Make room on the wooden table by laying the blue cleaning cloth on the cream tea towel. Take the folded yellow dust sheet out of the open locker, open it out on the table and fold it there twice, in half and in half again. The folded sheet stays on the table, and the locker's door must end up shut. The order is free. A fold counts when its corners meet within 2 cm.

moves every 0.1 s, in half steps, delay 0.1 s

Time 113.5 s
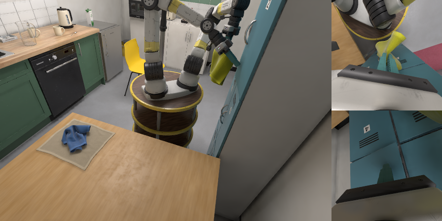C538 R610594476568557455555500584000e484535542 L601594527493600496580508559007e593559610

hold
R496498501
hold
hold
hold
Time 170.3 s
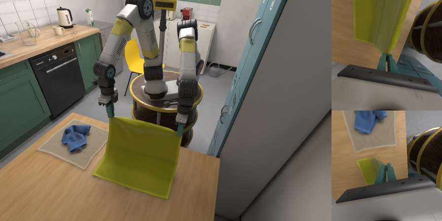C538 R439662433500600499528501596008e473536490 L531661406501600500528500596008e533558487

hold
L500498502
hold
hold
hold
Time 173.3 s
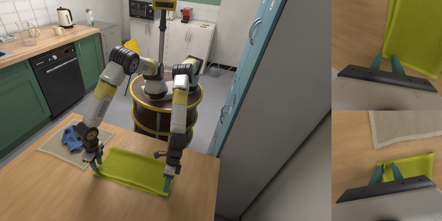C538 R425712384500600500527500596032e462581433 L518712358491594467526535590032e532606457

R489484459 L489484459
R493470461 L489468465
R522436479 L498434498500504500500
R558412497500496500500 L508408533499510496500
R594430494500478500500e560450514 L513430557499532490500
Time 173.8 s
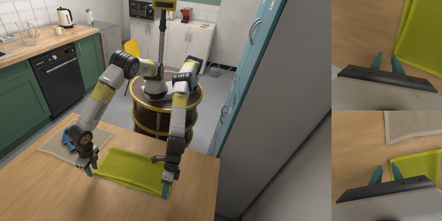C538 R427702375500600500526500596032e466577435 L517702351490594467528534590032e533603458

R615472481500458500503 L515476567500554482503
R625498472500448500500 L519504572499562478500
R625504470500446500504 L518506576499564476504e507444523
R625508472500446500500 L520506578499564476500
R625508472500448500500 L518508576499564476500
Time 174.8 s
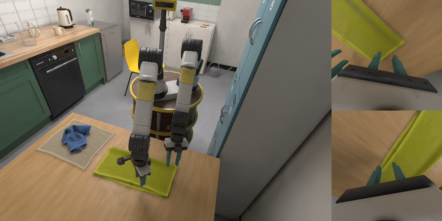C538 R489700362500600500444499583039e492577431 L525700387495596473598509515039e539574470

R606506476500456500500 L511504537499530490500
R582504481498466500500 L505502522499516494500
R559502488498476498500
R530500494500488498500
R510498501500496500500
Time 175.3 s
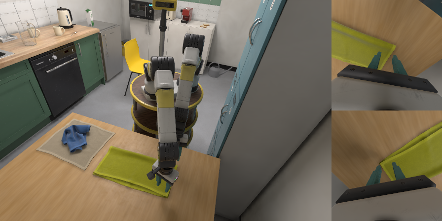C538 R515702355500600500417500556039e504584428 L527701396497596473599500489039e541570473

R500498502
hold
L502500502
L504516503
R501502504 L509532507502500500500
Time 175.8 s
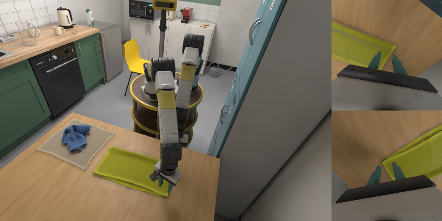C538 R515702355500600500417500555039e504584428 L527701395497596473599500490039e541571472

R498524502500502500500 L511546509
R496550501498506500500 L511550507
R496558501498506500500 L509544505
R498552502 L505532505
R500540502500502500500 L501522504
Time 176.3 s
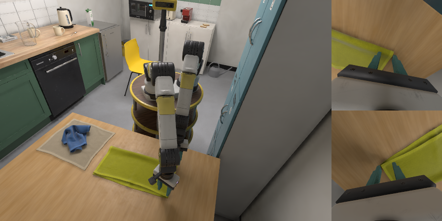C538 R515712355500600500419500558039e504591424 L530714397497597475599500490039e541578467

R500528502 L500516502
R500512502 L500506502
R500502502498500500490 L501500504500500500490
R499498504 L499498504
R497500504500500500490 L496500502500500500490
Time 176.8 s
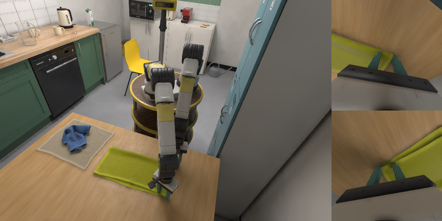C538 R515717355500600500419500559039e504593424 L530717397497597475599500490039e541579466

R495500505 L496500502
R496498502500500500490 L496498502500500500490
R494498503500500500490 L497498504500500500490
R495500505500500500490 L495498505500500500490
R495500505498500500490 L495498505500500500490
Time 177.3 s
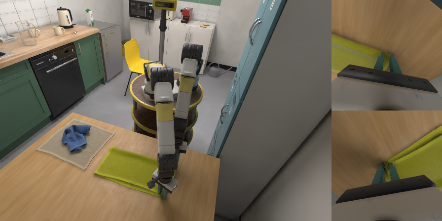C538 R513717355500600500419500559019e503593423 L529717397497597475599500490019e540579466

R497498504498500500495 L496498502500500500490
R496498502500500500495 L500498502500500500491
R498500502 L500498502500500500495
hold
hold
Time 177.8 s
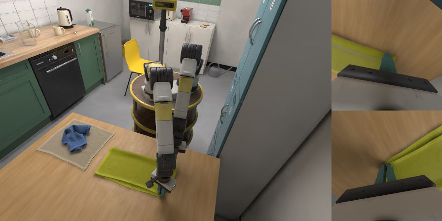C538 R512717356500600500419500559007e503593424 L528717397497597475599500490000e539579466

hold
L502490502498500500520
L504482499498500500540
L507482495
L509486493
L505496495
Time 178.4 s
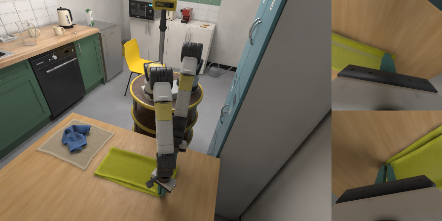C538 R512717356500600500419500559007e503593424 L528714397497597474599500490001e540578467

L500506500
L501514504
L501514504
L500512502
L500508502
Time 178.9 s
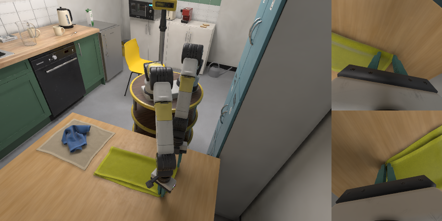C538 R512717356500600500419500559007e503593424 L529716396497597474599500490040e540580466

L500504502
hold
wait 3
L498502502500500500490
L497502504500500500490
L495502505500500500490
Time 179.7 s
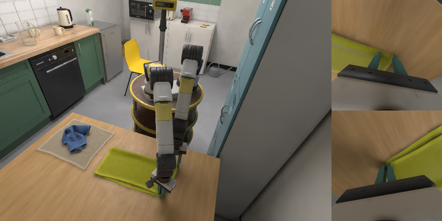C538 R512717356500600500419500559007e503593424 L529717396497597474599500490040e540581465

hold
L497500504
L499500504500500500490
L497502504500500500490
L497502504500500498490
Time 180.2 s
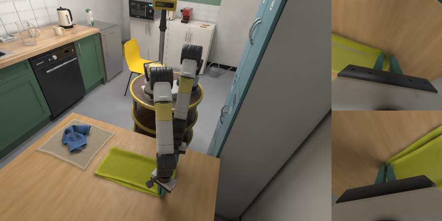C538 R512717356500600500419500559007e503593424 L527717396497597474599501490020e539580466

L497500504500500498490
L501502504502500500494
L502502504502498500494
hold
L502502504500500500500
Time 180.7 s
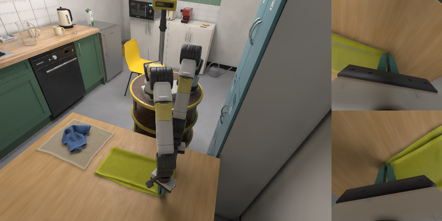C538 R512717356500600500419500559007e503593424 L527717396497597475599500490007e538581466

hold
hold
R489480505500500498500 L491486507
R475460509 L477464511502500504500
R459436513498500496500 L462440515503500506500
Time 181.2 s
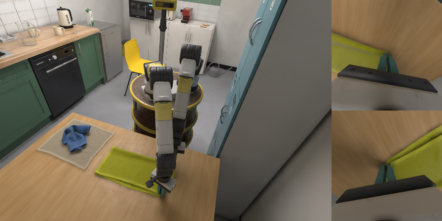C538 R511716356501600500419500559007e502592424 L526716397497597474599500490007e538580466

R450420518497500494500e461440527 L452422516503498508500
R438410520497500492500 L436412520503498510500
R432410521497500492500 L432410521504500512500
R426412524499500490500 L426410524504500514500
R425414526499500490500 L424414524504500516500
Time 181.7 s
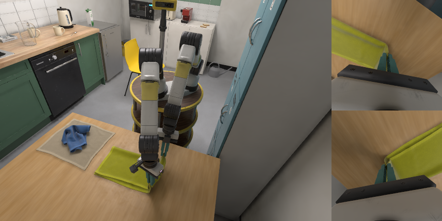C538 R495693361507600497419507559007e485571435 L509694401488597477599510490007e538565478

R428420523497500490500 L426422524504500516500
R436430520497500492500 L436430520504500514500
R452448516499500494500 L452446516504500512500
R467464512499500494500 L467462512503500508500
R485480508 L483480508
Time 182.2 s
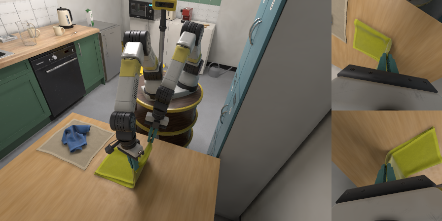C538 R478676366514599496420514558007e474562445 L492676406477595480597521491007e539558484

hold
L502498502500500502500
hold
R500498502
hold
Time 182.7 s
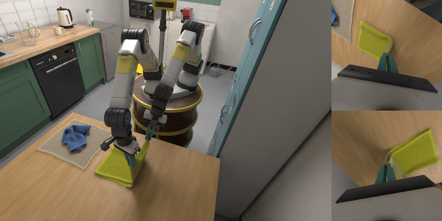C538 R476674366515599496420515558007e473562445 L491674406476595481597522491007e539558484

hold
hold
hold
hold
hold
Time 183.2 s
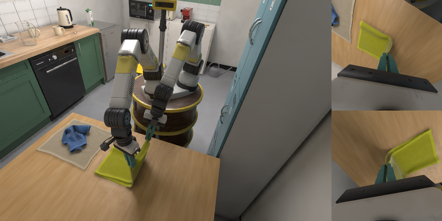C538 R476674366515599496420515558007e473562445 L491674406476595481597523491007e539558484

R479514509500500498500 L481514508501500504500
R456530516498500496500 L458530515501500506500
R436544522497500494500 L438544522501500508500
R429550525497500492500e439528496 L431550527501500510500
R425554526497500492500e417536500 L429554525502500512500
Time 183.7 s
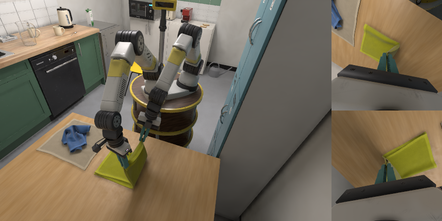C538 R466682369518598495421518558006e467564445 L481682409472594482596527491007e536561482

R427554525497500492500e406544508 L427554525504502512500
R432552523497500494500e412546509 L433550525503502510500
R438550520498500496500e422548508 L436546522501500508500
R442550518498500496500e427552509 L440544520501500508500
R444550517e431554511 L442544521501500506500
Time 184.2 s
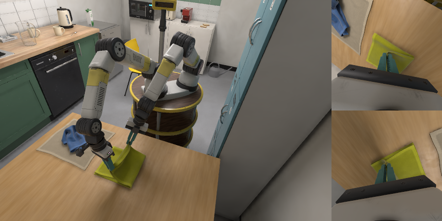C538 R447697375524597493422523558006e445574447 L462696415464592484593535492007e528571476

R452544516498500498500e443550509 L454540516
R461538513e453544508 L463534513
R469534510e461542507 L471530512500500502500
R473530509500500500515e467540506 L475528509500500502515
R481518508e474528505 L483516508
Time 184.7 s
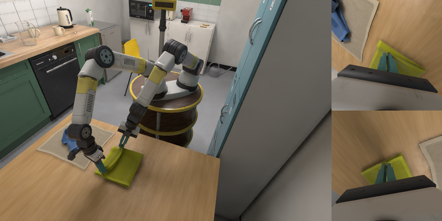C538 R435709378525597493422524557006e430586450 L451707418463591484593536492007e519580474

R489504505500500500529e483516506 L489504507498500502529
R491496505e487512506 L491496505
R489496505e487512508 L489496505500500500500
R483498508e483512510 L483498506
R477498511e481514510 L475498509
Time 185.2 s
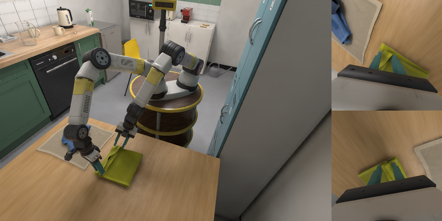C538 R432710379525597493422524557035e425590453 L447708419462591484593537492036e516582474

R467496512 L468498514
R461492513e478516517 L462494515
R455484514e473514524 L458484515
R460468515500500500503e481502525 L459468513
R475428507 L479436509
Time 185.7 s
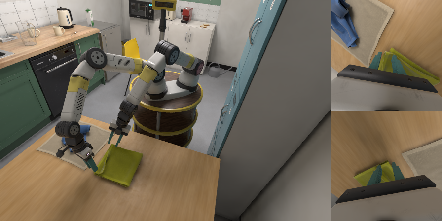C538 R420707382525597493422524557035e419592459 L436705422462591484593537492036e508583479

R492392499498500500524 L503410506500500500516
R499382492 L530404500
R498396488500500500534 L548412500500500500528
R498420488 L556426499
R499444492 L553438501500500500534
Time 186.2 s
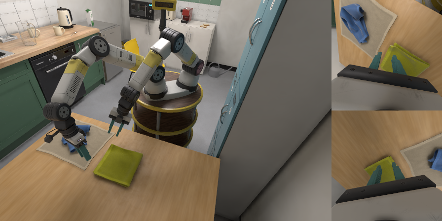C538 R419682380525597492422524557048e422581463 L442684422462591484593537492037e515570485

R498470496 L540454501
L528466500
L514482502
hold
hold
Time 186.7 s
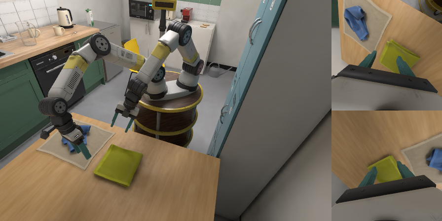C538 R418677379525597493422525557069e424579463 L450675422462591484593537492070e523561488

hold
hold
hold
hold
hold
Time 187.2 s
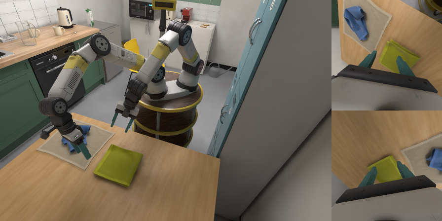C538 R418677379525597493422525557069e424579463 L450675422462591484593537492070e523561488

hold
hold
hold
hold
hold
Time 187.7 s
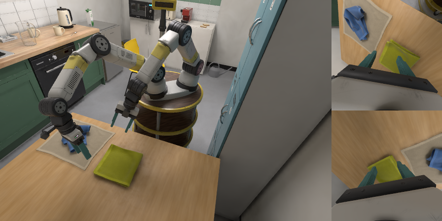C538 R418677379525597493422525557069e424579463 L450675422462591484593537492070e523561488

done
